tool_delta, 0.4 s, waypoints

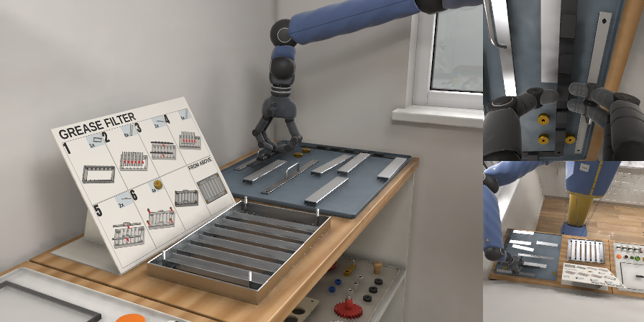R 106 445 1661, -6 100 4, -87 -7 48, 15, tips 0 -19 158, 15 18 160, -15 18 160. Base. Camera 488, 0 28 96, 100 1 0

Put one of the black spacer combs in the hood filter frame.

R542462431501503467485t500506497i500496498m500496498
